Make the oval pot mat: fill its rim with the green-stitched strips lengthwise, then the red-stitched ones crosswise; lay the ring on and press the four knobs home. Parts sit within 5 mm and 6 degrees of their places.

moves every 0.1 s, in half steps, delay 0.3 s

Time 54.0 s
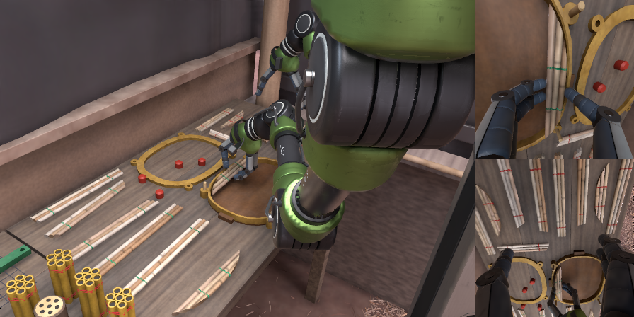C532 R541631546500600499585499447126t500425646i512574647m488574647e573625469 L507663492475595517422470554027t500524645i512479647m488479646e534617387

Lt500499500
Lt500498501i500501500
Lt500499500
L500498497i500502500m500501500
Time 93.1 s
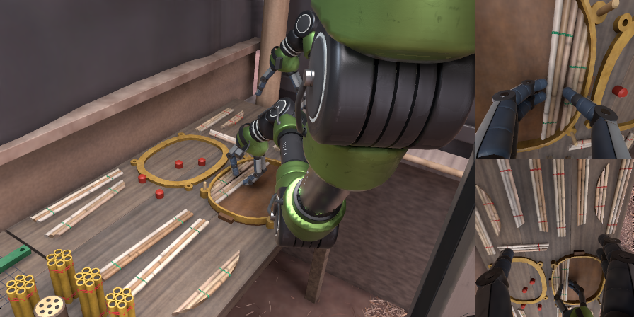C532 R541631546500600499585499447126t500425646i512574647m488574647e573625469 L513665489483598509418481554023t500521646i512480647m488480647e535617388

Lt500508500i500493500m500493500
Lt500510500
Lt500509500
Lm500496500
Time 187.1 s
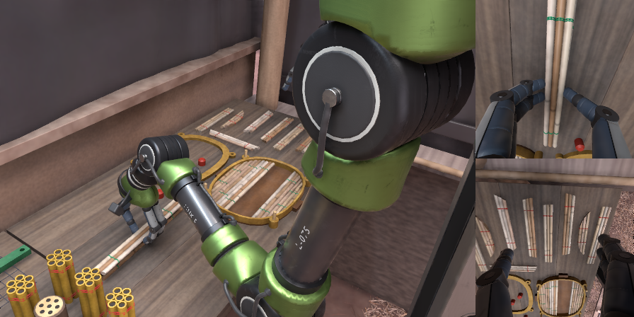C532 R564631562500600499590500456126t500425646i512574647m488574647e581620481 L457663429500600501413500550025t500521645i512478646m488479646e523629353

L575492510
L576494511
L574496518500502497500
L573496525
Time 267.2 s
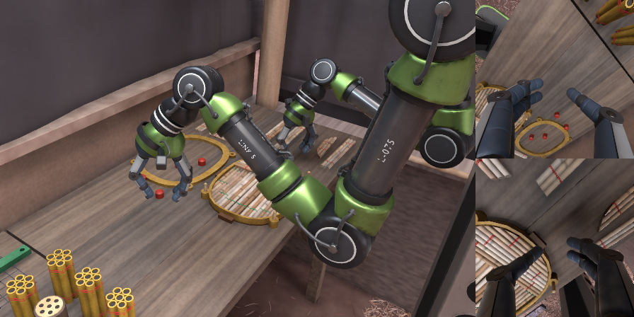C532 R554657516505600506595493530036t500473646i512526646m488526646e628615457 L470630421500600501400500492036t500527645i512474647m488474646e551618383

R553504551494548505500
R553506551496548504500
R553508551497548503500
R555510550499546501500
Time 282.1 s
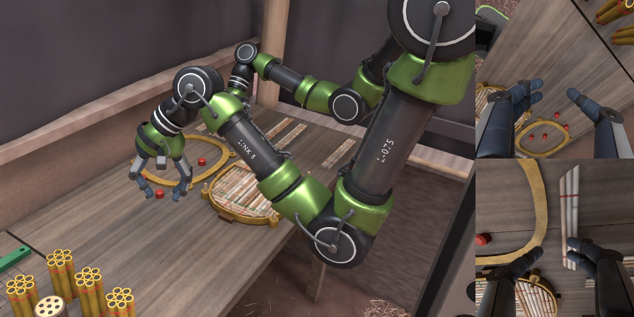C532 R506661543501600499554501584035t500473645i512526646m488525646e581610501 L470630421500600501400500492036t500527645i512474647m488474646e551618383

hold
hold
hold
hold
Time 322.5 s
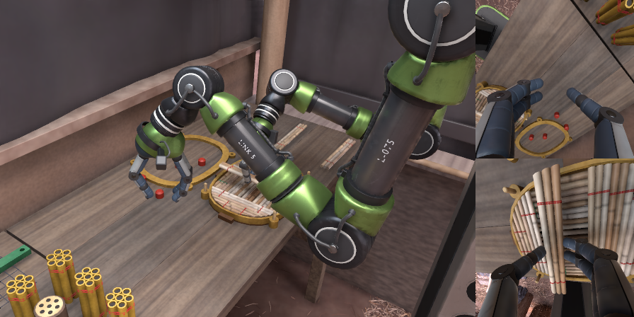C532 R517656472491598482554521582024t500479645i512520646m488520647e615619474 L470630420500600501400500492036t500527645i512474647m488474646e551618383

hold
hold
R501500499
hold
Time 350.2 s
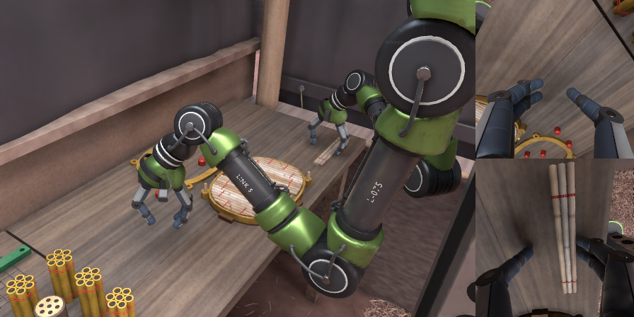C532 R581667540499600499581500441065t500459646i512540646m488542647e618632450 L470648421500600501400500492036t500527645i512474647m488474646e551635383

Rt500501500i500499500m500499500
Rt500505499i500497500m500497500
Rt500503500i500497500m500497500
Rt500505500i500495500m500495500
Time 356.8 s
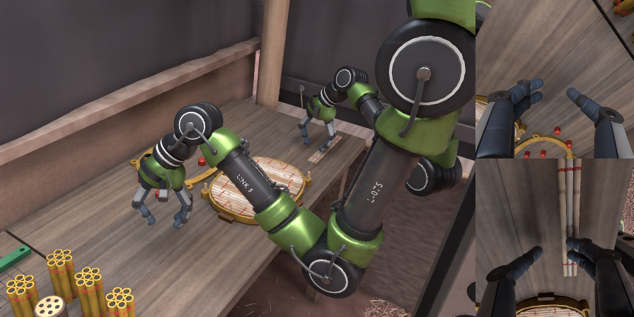C532 R574664538499600498583500445036t500473646i512526647m488526647e619633452 L470648420500600501400500492036t500527645i512474647m488474646e551635383

hold
hold
hold
hold
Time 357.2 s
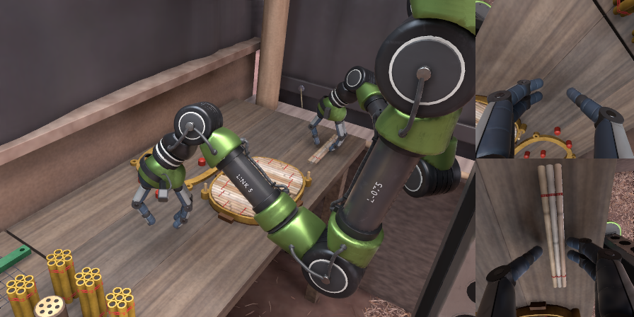C532 R580665539499600499583500445036t500473646i512526647m488526647e618632450 L470648421500600501400500492036t500527645i512474647m488474646e551635383

R503506500501502499500
R504514499
R504518499
R503514500500502500500
R501508501
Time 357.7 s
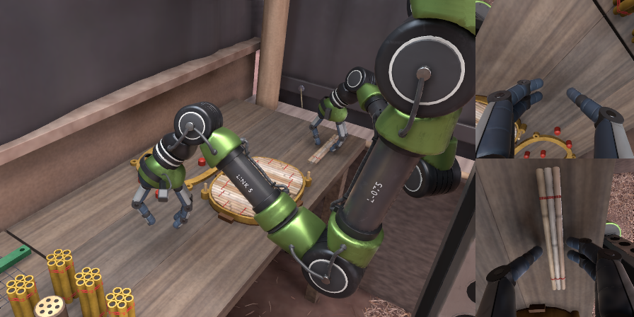C532 R580666540500600499583500444036t500473646i512526647m488526647e618632450 L470648421500600501400500492036t500527645i512474647m488474646e551635383

hold
hold
Rt500505500i500495500m500496500
Ri500494500m500495500
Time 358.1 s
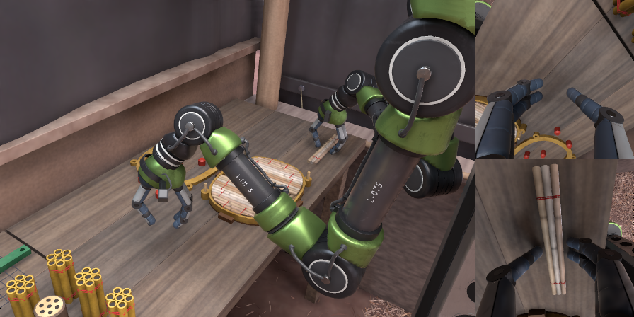C532 R581668540500600499583500443036t500473646i512526647m488526647e618632449 L470648420500600501400500492036t500527645i512474647m488474646e551635383

Rt500506500m500495500
Rt500502500i500499500m500499500
Rt500504499i500498499m500498499
hold
Ri500497499
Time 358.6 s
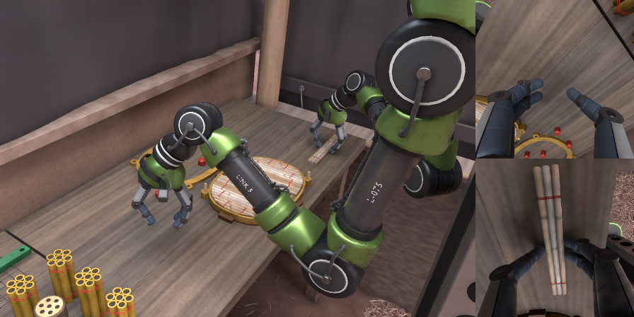C532 R580668540500600500582500443027t500477646i512522647m488522646e618632449 L470648420500600501400500492036t500527645i512474647m488474646e551635383

Rm500498500
R503502497
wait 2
R500500497
R494494497
R485490495
R473482495500498500500
R461480493
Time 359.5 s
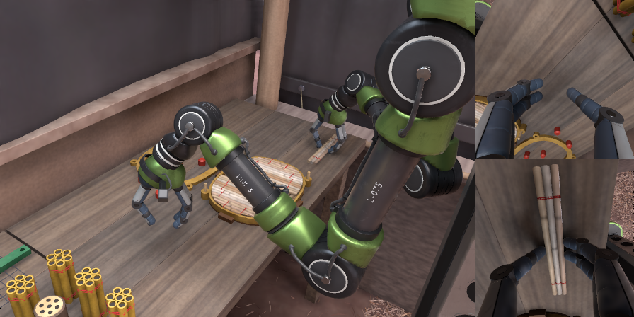C532 R580668540500600499582500443026t500478645i512521646m488521646e618632449 L470648421500600501400500492036t500527645i512474647m488474646e551635383

R451482488
R442488485500498500500
R435492484500496500500
R433494484
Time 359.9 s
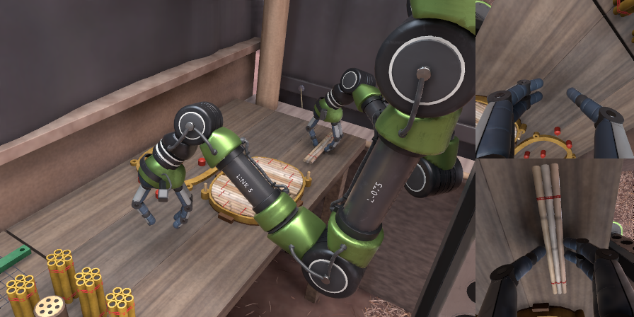C532 R575665539500600499583500444026t500478645i512521646m488522646e620633452 L470648421500600501400500492036t500527645i512474647m488474646e551635383

R435496484
R442496485500498503500
R452498487500498503500
R464500490
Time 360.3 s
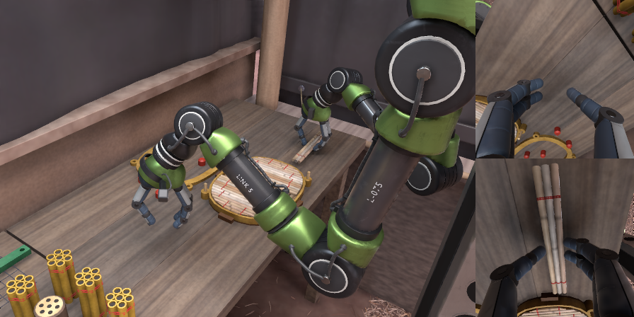C532 R565664536501600499584499445026t500478645i512521646m488522646e622633456 L470648421500600501400500492036t500527645i512474647m488474646e551635383

R478506494496498504500
R490512498493498507500
R500516500
R503516500496500504500
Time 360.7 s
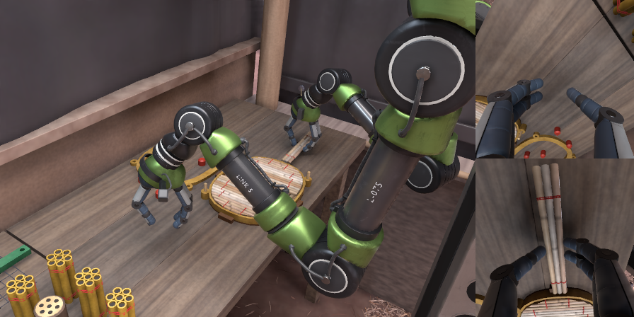C532 R558664535500600499584500446026t500478645i512521646m488522646e622634459 L470648421500600501400500492036t500527645i512474647m488474646e551635383

R503512500
hold
hold
R501504499
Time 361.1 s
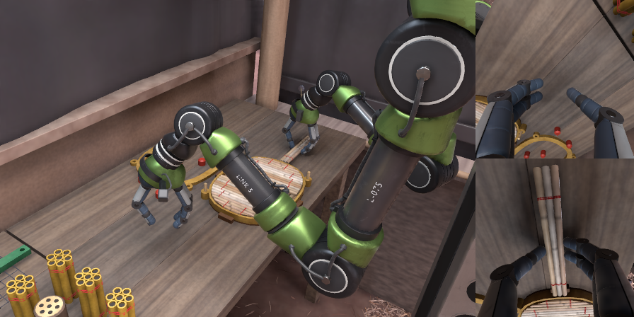C532 R558666535497600496585500447026t500478645i512521646m488522646e622634459 L470648420500600501400500492036t500527645i512474647m488474646e551635383

hold
hold
R501504499
R501506499
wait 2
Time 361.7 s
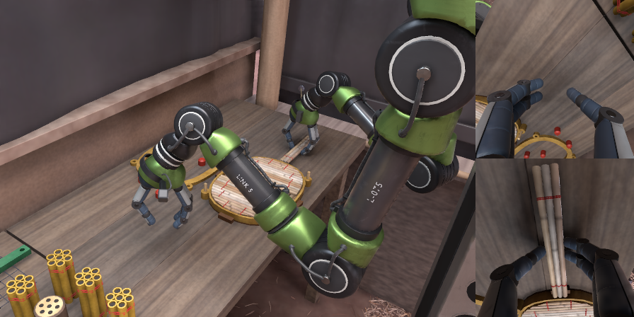C532 R558667535497600496584500446026t500478645i512521646m488522646e622634459 L470648420500600501400500492036t500527645i512474647m488474646e551635383

hold
R501492499
R500480497
R497462494500496500500
R495446488500490500500
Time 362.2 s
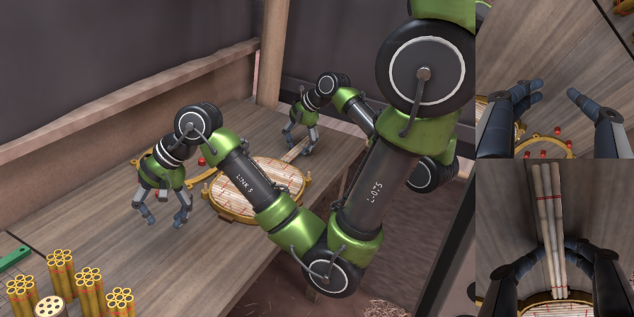C532 R558667535497600496584500446026t500478645i512521646m488522647e622634459 L470648420500600501400500492036t500527645i512474647m488474646e551635383

R487442474500478500500
R477446461500468500500
R472456450501460501500
R468466445501456501500
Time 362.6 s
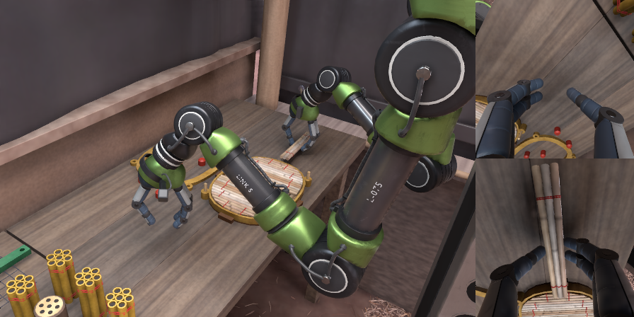C532 R557661533497600496587500450027t500478645i512521646m488522647e621634461 L470648421500600501400500492036t500527645i512474647m488474646e551635383

R468476445501454501500
R467488444501454501500
R467494444501454501500
R465498445501454501500
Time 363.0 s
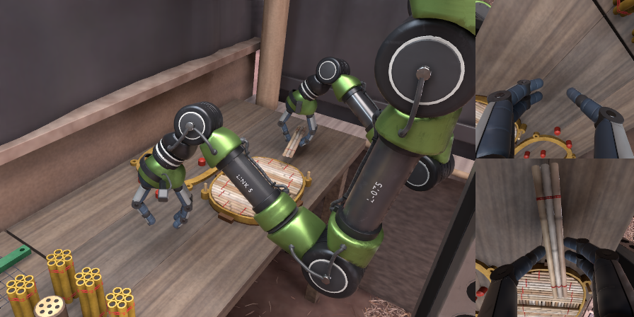C532 R552655526498600496596501471027t500478645i512521646m488522647e622635463 L470648421500600501400500492036t500527645i512474647m488474646e551635383

R465498445501454501500
R466498446501454501500
R466498446501456501500
R466500446501456501500
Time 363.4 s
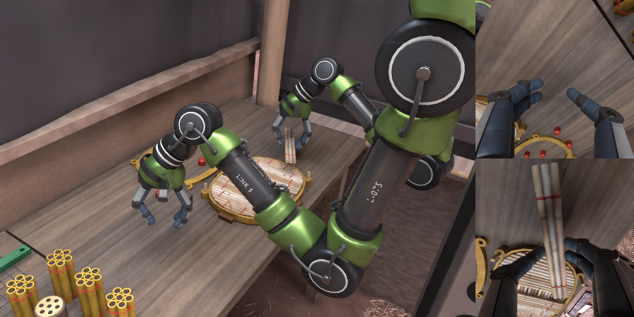C532 R547654517499600497600501495027t500478645i512521646m488522647e622635464 L470648421500600501400500492036t500527645i512474647m488474646e551635383

R468500445501454501500
R467500444501454501500
R467498444501454501500
R467498444501454501500
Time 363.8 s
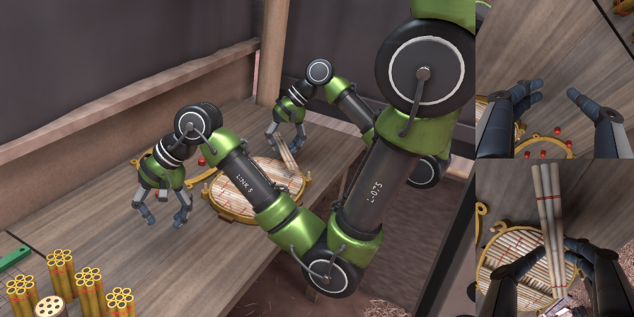C532 R541654509499600498598502519027t500478645i512521646m488522647e622635467 L470648421500600501400500492036t500527645i512474647m488474646e551635383

R465498445500454500500
R467500444500454500500
R465500442500456500500
R465498442501456501500
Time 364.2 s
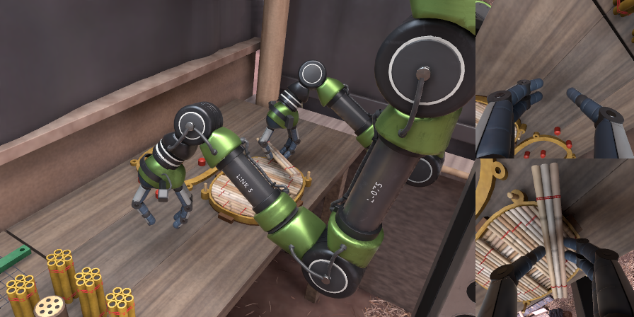C532 R536654501499600499590501543027t500478645i512521646m488522647e620635470 L470648420500600501400500492036t500527645i512474647m488474646e551635383

R467498444501454501500
R465498445501454501500
R466500446501454499500
R466502446501456499500
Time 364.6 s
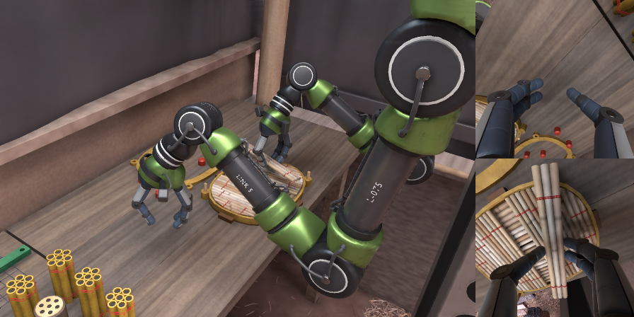C532 R530654492499600500577501563027t500478645i512521646m488522647e616636473 L470648421500600501400500492036t500527645i512474647m488474646e551635383

R473514454501462499500
R477528464500472500500
R489536477500482500500
R495536488
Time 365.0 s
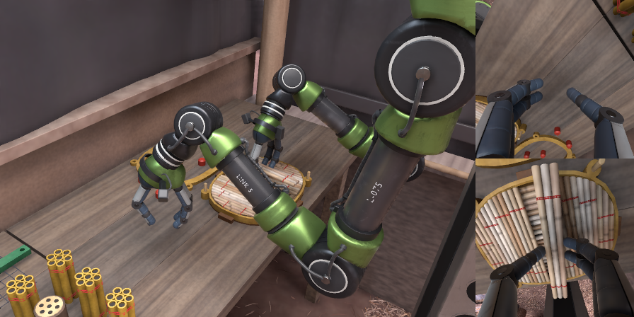C532 R525655484500600501560499580027t500478645i512521646m488522647e610636475 L470648420500600501400500492036t500527645i512474647m488474646e551635383

R500526494
R501514499
R501504499499500501500
hold
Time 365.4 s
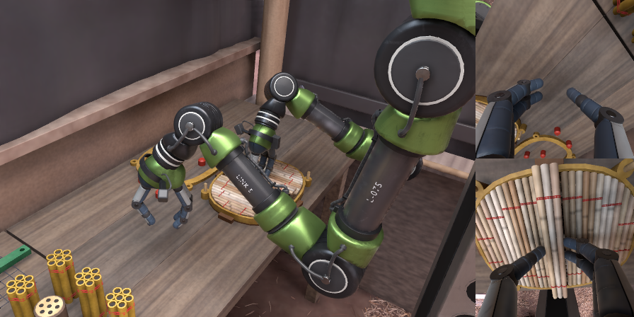C532 R523660481500600501554499584027t500478645i512521646m488522647e610636475 L470648420500600501400500492036t500527645i512474647m488474646e551635383

hold
hold
R503502503
R504504504
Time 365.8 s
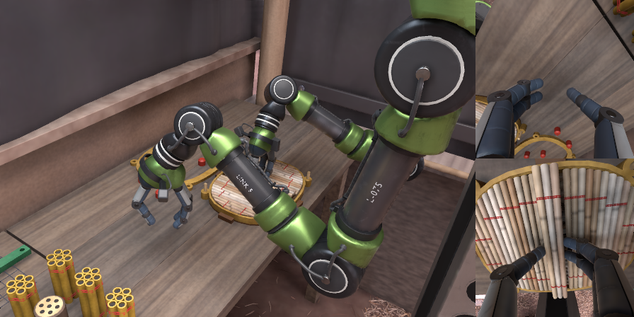C532 R523661481499600500554500584027t500478645i512521646m488522647e611636475 L470648420500600501400500492036t500527645i512474647m488474646e551635383

hold
hold
hold
Rt500502499i500499500
Rt500501500m500499500
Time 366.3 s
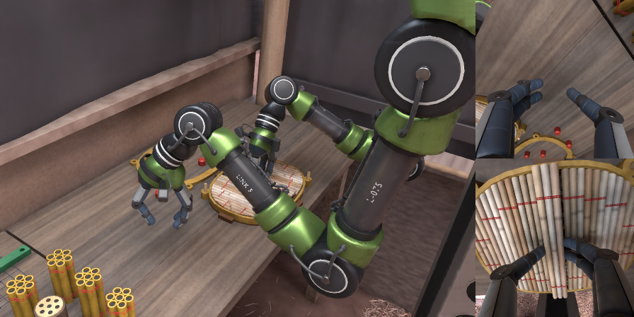C532 R523662481499600500554500584027t500478645i512521646m488522646e611636475 L470648420500600501400500492036t500527645i512474647m488474646e551635383

Rt500499500i500501500m500501500
Rt500498500i500502500m500503500
Rt500496500i500504500m500504500
Rt500496500i500504500m500505500
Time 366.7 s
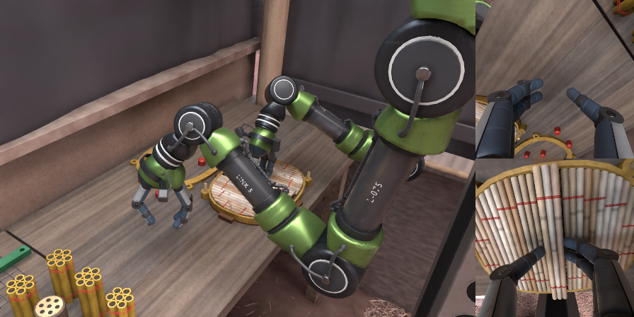C532 R523662481499600500554500584027t500477645i512522647m488522646e611636475 L470648420500600501400500492036t500527645i512474647m488474646e551635383

hold
Rt500498500m500504500
hold
hold
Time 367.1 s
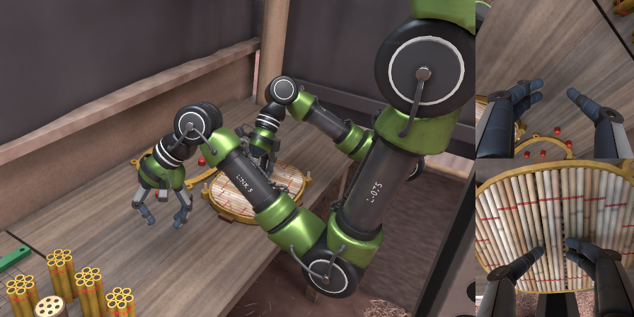C532 R523662481499600500554500584035t500473645i512526647m488526646e611636475 L470648420500600501400500492036t500527645i512474647m488474646e551635383

hold
R501496499 L501494499
R501482499e499484501 L501482499e499484501
R501464499m500500501e497466500 L501464499e499466501
R503444500m500499500e496450501 L503444500e497450503
R503434500m500499500e496444501 L503434500e494442503
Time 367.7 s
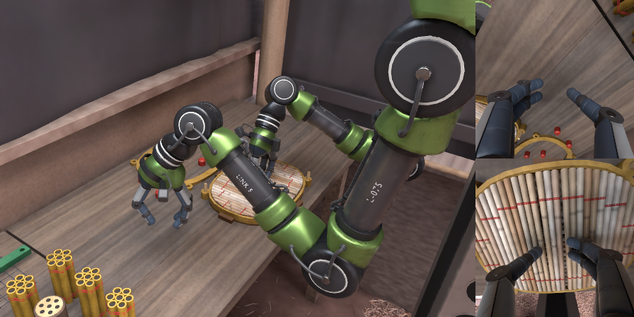C532 R523661481499600500554500584038t500472645i512526647m488528646e611636475 L470647420500600501400500492036t500527645i512474647m488474646e551635383

R503434500e496442501 L503434500e494442503
R500436500i500501500e496442501 L500436500e497442503
R500440500e497442500 L500440500e499442501
R501448499e500442500 L501448499e501442499
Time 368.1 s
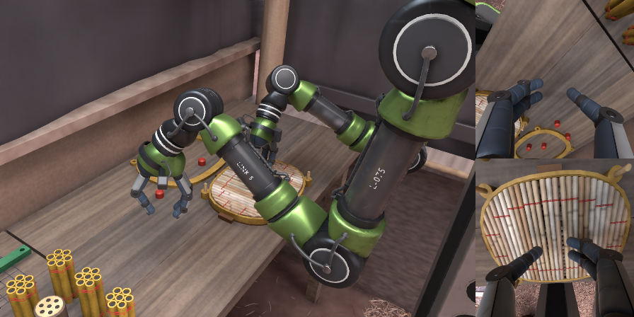C532 R523652481499600500554500584037t500472645i512526647m488528646e611628475 L470638420500600501400500492036t500527645i512474647m488474646e550627383

R501464499e504452499 L501464499e506452497
hold
hold
hold
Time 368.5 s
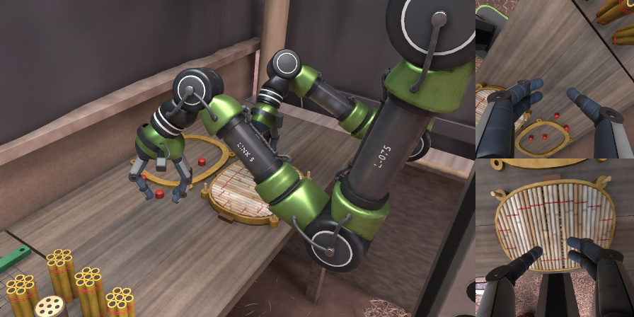C532 R523644482499600500554500584038t500472645i512527647m488528646e611619475 L470630420500600501400500492036t500527645i512474647m488474646e550618383

hold
hold
B501494500
B504481500
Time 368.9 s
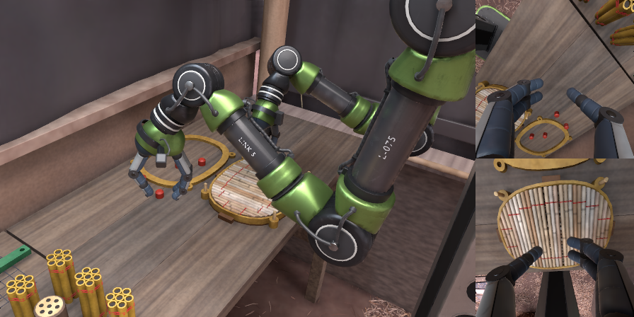C532 R523643481499600500554500584038t500472645i512527647m488528646e611617475 L470629420500600501400500492036t500527645i512474647m488474646e551616383

B507466500
B509454499
B510447499
B511448499
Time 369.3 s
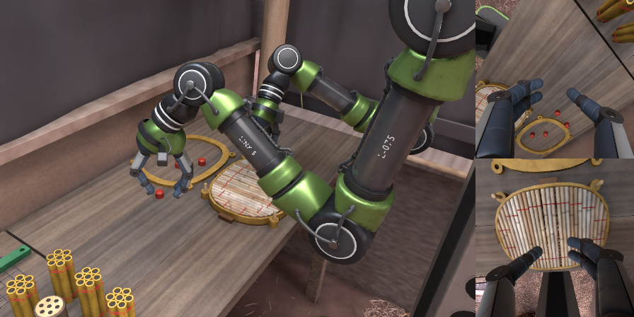C532 R524643487500600501554499584038t500472645i512527647m488528646e613617482 L471629426500600502400500492036t500527645i512474647m488474646e552616390

B509457499
R500498492 B506472499
hold
hold
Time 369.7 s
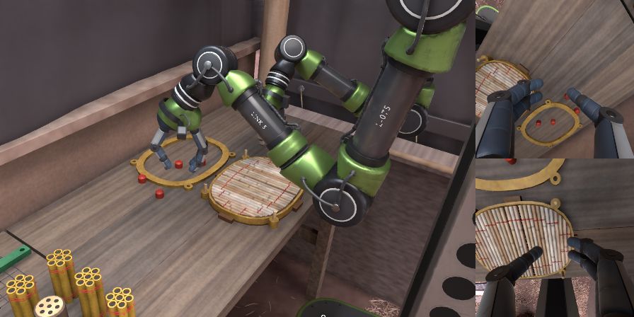C532 R531643511499600500554501584038t500472645i512527647m488528646e618617502 L477629450499600500400499492036t500527645i512474647m488474646e558616411

hold
hold
hold
hold
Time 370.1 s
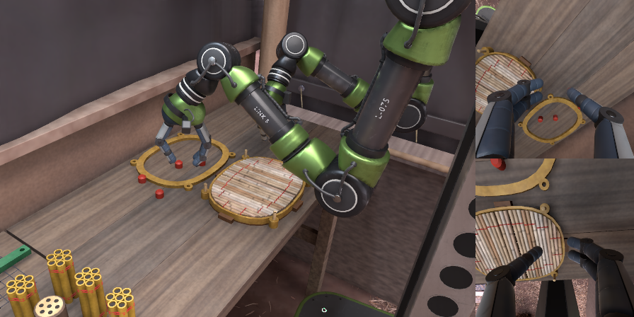C532 R531643511499600501554500584038t500472645i512527647m488528646e619617505 L477629450500600501400500492036t500527645i512474647m488474646e558616413

hold
hold
hold
hold
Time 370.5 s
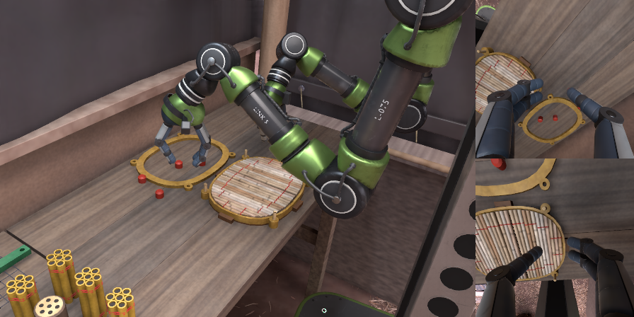C532 R531643512499600500554500584038t500472645i512527647m488528646e619617505 L478629451500600501400500492036t500527645i512474647m488474646e558616413

hold
hold
R501500501t500501500i500499500 L501500501i500501500
R493502507t500502500i500498500m500499500 L497506508500494500500t500498500i500502500m500502500
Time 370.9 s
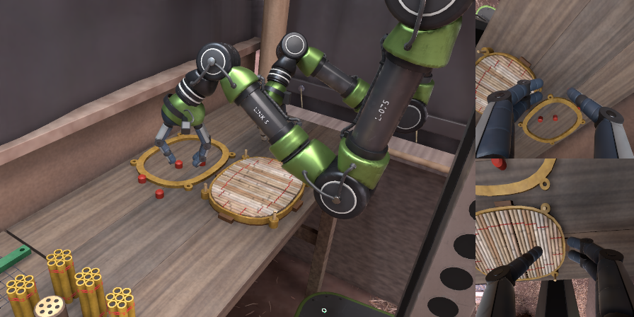C532 R531643512499600500554500584038t500472645i512527647m488528646e619617505 L478629451500600501400500492036t500527645i512474647m488474646e558616413

R480508516t500505499i500496499m500496499 L490516518500488500500t500495499i500505499m500504499
R461516531t500501500i500499500m500499500 L478530535500476500500t500499500i500501500m500501500
R446524545t500504499i500497499m500497499 L467542550500468500500
R435528556499502499500t500499500i500500501m500499500 L461550561500460500500
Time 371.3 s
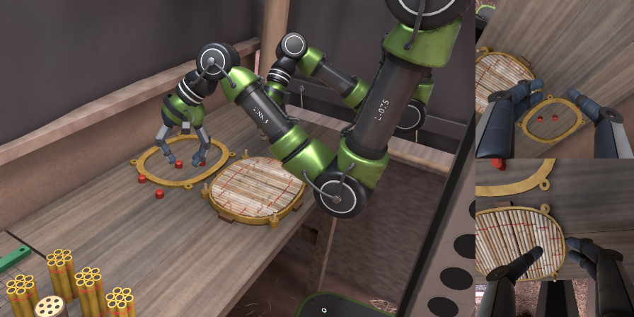C532 R530643513499600500554500584035t500474645i512525646m488527646e618617505 L477630452500600501401500490032t500525645i512476647m488475646e558616414

R432530562 L460552565500458500500
R432528562t500498501m500500501 L461552567499456501500i500499500
R433528560 L461552567500458503500
R433530557 L461552567500458503500
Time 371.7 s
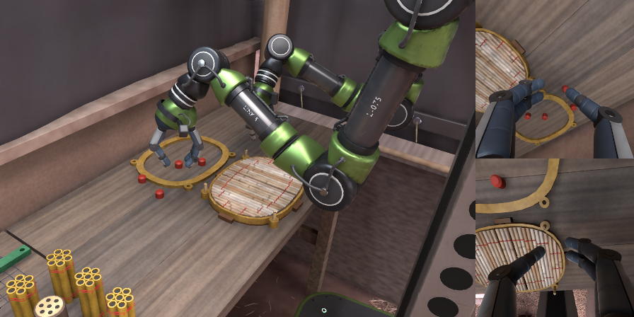C532 R521648520500600500554500584032t500476645i512525647m488525646e609617508 L471637460500600501404500471032t500526645i512476647m488476646e552615419

R430532557 L460554565501458501500
R428534554501502499500 L460554565500458500500
R425536554 L458556564500458500500
R425540551 L461556564500458500500
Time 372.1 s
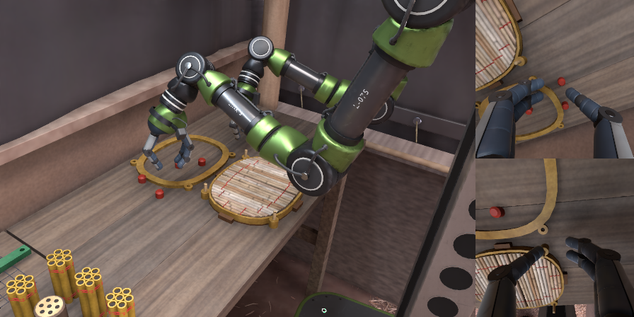C532 R510653530501600499555500584033t500474646i512525647m488525647e598615513 L465645471500600500413500450033t500526645i512476647m488476646e545611427

R428540549501500501500 L466558563501462501500
R435538545 L470556556501466501500
R442532541 L475554543501474501500
R455524534 L485546528501482501500
